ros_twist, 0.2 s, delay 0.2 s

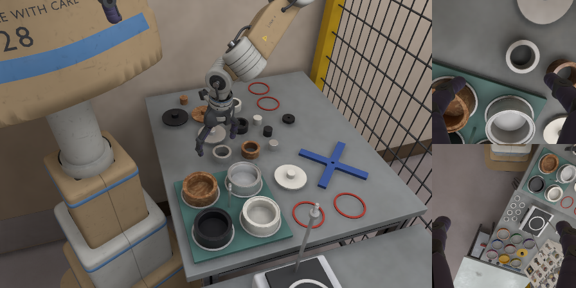R 282 -35 586, 0 0 -100, 0 100 0, 126, tips 0 -74 146, 0 74 147. L 125 319 92, -10 0 -100, 2 100 0, 97, tips 0 58 146, 0 -56 147. Base. Camera 660 -111 740, -57 45 -69, 63 78 -1

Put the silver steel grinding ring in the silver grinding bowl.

right_twist: {linear: {x: 0.000, y: 0.000, z: 0.000}, angular: {x: 0.00, y: 0.00, z: 0.00}}
right_gripper: {position: 0.126}
right_thumb: {thumb_x: 0.000, thumb_y: 0.000, thumb_z: 0.000}
right_index: {index_x: 0.000, index_y: 0.000, index_z: 0.000}
left_twist: {linear: {x: -0.020, y: 0.041, z: -0.052}, angular: {x: 0.00, y: -0.14, z: -0.15}}
left_gripper: {position: 0.086}
left_thumb: {thumb_x: 0.000, thumb_y: -0.013, thumb_z: 0.000}
left_index: {index_x: 0.000, index_y: 0.013, index_z: 0.000}
cmd_vel: {linear: {x: 0.000, y: 0.000}, angular: {z: 0.00}}
